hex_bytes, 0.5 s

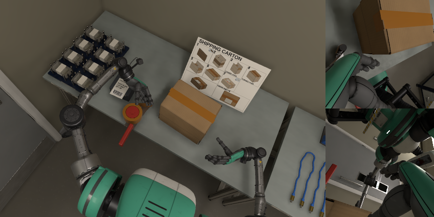R 334 1141 321, -83 0 56, -56 -14 -82, 96, tips 15 -12 123, 21 106 124, 4 106 125, -13 107 121, -28 104 102. L -4 1081 524, 25 28 -93, -59 -72 -37, 96, tips 15 13 123, 21 -104 125, 4 -106 125, -12 -107 121, -28 -104 102. Base. Camera 2122, 7 91 42, 100 -8 0

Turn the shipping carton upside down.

800800800800800800000800800800800800800800800800800800800800800800800800800800800800000800800800800800800800800800800800800800800800BC5801804
